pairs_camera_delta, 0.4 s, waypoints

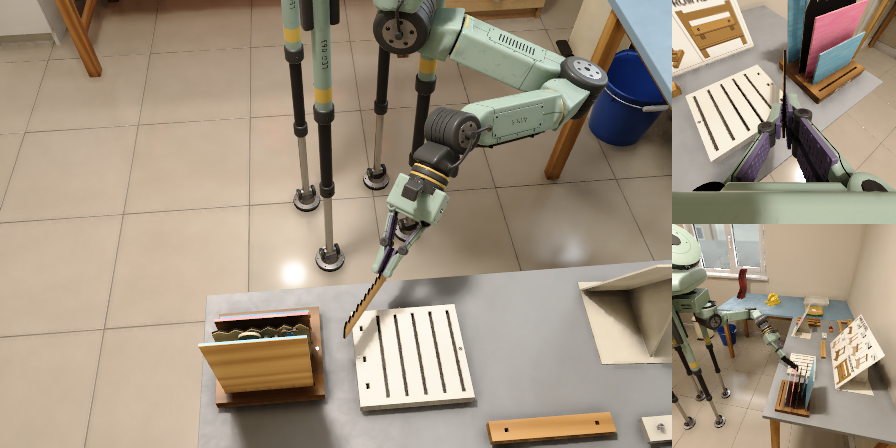R 81 69 957, -44 90 4, -85 -43 31, 4. Base. Camera 924, -1 -58 -81

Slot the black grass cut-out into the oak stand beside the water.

position x=-31 y=-24 z=+17 rotation rx=+0.3 ry=+10.6 rz=+15.3 grip=-4 | base forward=+0 left=+0 turn_left=+0.0
